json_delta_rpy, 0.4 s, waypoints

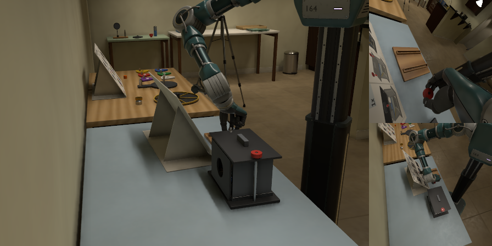R 169 -256 98, 1 0 -100, -100 1 -1, 21, tips 15 27 124, 24 63 125, 6 64 125, -10 43 56, -22 42 51. Base. Camera 1208 411 575, -72 -61 -33, -64 77 -2

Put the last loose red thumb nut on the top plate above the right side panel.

{"arm": {"position": {"x": 31.4, "y": 21.4, "z": 65.7}, "rotation": {"roll": -0.4, "pitch": 0.6, "yaw": 25.3}, "grip": 0.07, "thumb": {"thumb_x": 1.4, "thumb_y": 17.7, "thumb_z": -4.9}, "index": {"index_x": -1.5, "index_y": -8.4, "index_z": -2.4}, "middle": {"middle_x": -0.2, "middle_y": -7.6, "middle_z": -3.0}, "ring": {"ring_x": -0.3, "ring_y": -0.5, "ring_z": 0.1}, "little": {"little_x": 0.7, "little_y": -0.8, "little_z": 0.8}}, "base": {"forward": 0.0, "left": 0.1, "turn_left": 0.0}}
